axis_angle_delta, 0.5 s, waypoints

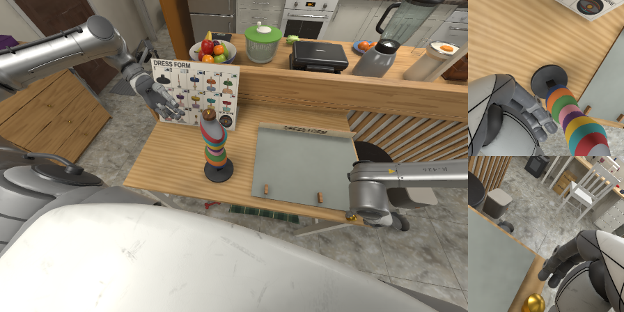R 363 -375 49, 0 -1 -100, 15 -99 1, 44, tips 14 21 134, 25 81 135, 7 81 135, -11 44 71. L 432 314 300, -35 -93 -10, -7 -8 99, 27, tips 14 -24 135, 25 -68 137, 7 -66 137, -11 -43 72. Base. Camera 120 22 656, 49 16 -86, 31 -95 0

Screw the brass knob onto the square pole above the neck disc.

right position: -0.1 0.0 -2.1; rotation: 0.47 -0.77 0.42 0.2; gripper: 4.4; thumb: 0.0 0.0 0.0; index: 0.0 -0.1 0.0; middle: 0.0 0.0 0.0; ring: 0.0 0.0 0.0
left position: -0.1 0.0 0.0; gripper: 2.7; thumb: 0.0 0.0 0.0; index: 0.0 0.0 0.0; middle: 0.0 0.0 0.0; ring: 0.0 0.0 0.0
base: 0.0 0.0 0.0
